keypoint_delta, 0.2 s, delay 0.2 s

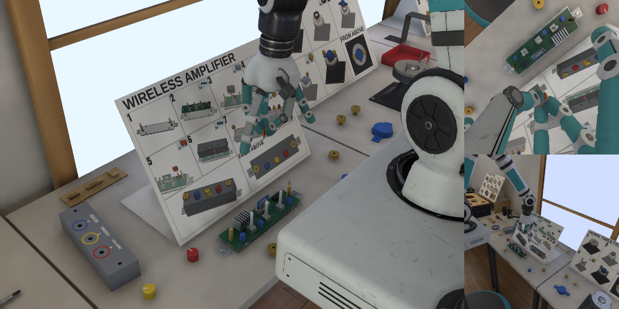R 66 516 810, -8 99 -8, -71 1 71, 2, tips 0 -8 146, 89 -29 145, 6 7 147, -6 8 147, -98 -32 141. Base. Camera 1505, 0 58 81, 100 0 0

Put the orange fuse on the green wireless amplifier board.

R529575501498501504504501498t500514491i500500500m493488492r507490493l499499499 B500500500
